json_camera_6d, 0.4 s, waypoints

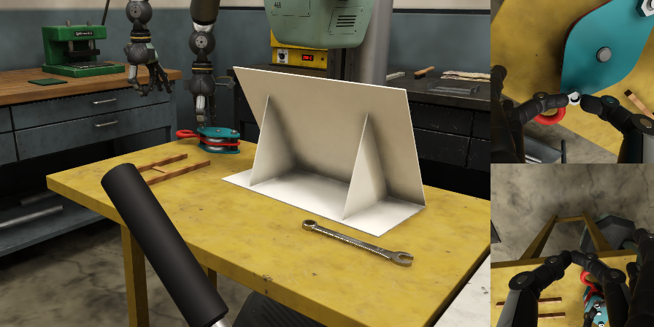R -310 -222 1466, 0 95 32, 68 -23 69, 0, tips 0 -8 144, 23 78 145, 0 3 146, -23 77 145. L -125 -114 1395, -2 98 22, -3 21 -98, 11, tips 0 18 128, 23 -82 143, 0 -11 131, -23 -82 143. Base. Camera 1263, 0 -95 -32
{"right": {"position": [-0.310, -0.222, 1.466], "rotation": [-0.730, -0.221, 0.647, 0.684, -0.235, 0.691], "gripper": 0.000, "thumb": [0.000, -0.008, 0.144], "index": [0.023, 0.078, 0.145], "middle": [0.000, 0.003, 0.146], "ring": [-0.023, 0.077, 0.145]}, "left": {"position": [-0.125, -0.114, 1.395], "rotation": [0.999, 0.022, -0.029, -0.033, 0.215, -0.976], "gripper": 0.011, "thumb": [0.000, 0.018, 0.128], "index": [0.023, -0.082, 0.143], "middle": [0.000, -0.011, 0.131], "ring": [-0.023, -0.082, 0.143]}, "base": [0.000, 0.000, 0.000]}

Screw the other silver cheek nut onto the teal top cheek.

{"right": {"position": [-0.310, -0.222, 1.466], "rotation": [-0.730, -0.221, 0.647, 0.684, -0.235, 0.691], "gripper": 0.000, "thumb": [0.000, 0.009, 0.135], "index": [0.023, 0.078, 0.145], "middle": [0.000, -0.024, 0.129], "ring": [-0.023, 0.077, 0.146]}, "left": {"position": [-0.123, -0.113, 1.396], "rotation": [0.946, 0.113, -0.304, -0.321, 0.196, -0.926], "gripper": 0.000, "thumb": [0.000, 0.014, 0.126], "index": [0.023, -0.082, 0.143], "middle": [0.000, -0.005, 0.127], "ring": [-0.023, -0.083, 0.143]}, "base": [0.000, 0.000, 0.000]}
